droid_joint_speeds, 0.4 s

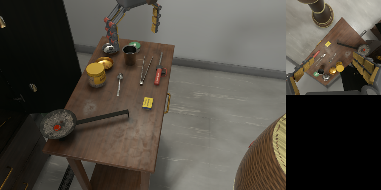R joints -22 16 22 83 0 58 22, 597 234 1268, 0 0 -100, 0 100 0, 132. Torso joints 436. Camera 94 557 1689, 54 -38 -75, -56 -83 1

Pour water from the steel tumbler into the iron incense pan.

[0.07, 0.09, -0.02, -0.07, 0.07, 0.07, 0.09, 0.30, 0.000]
